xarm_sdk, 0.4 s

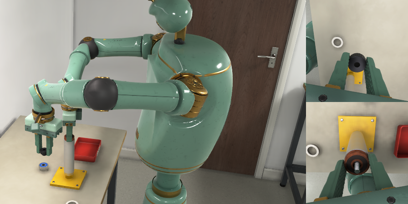R 403 -35 207, 0 0 -100, 0 -100 0, 37. L 477 171 272, 0 0 -100, 91 -42 0, 26. Base. Camera 349 1385 1056, -16 -89 -43, -99 13 9
right.set_servo_cartesian([402.7, -35.2, 207.2, 179.8, -0.2, -0.1])
right.set_gripper_position(288)
left.set_servo_cartesian([476.9, 170.9, 272.2, -179.9, 0.0, 65.5])
left.set_gripper_position(199)
base.move(0.0, 0.0, 0.0)

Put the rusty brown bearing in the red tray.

right.set_servo_cartesian([403.3, -34.0, 221.0, 179.8, -0.2, -0.1])
right.set_gripper_position(210)
left.set_servo_cartesian([476.9, 171.1, 272.2, -179.9, 0.0, 65.5])
left.set_gripper_position(0)
base.move(-0.1, 0.0, 0.0)
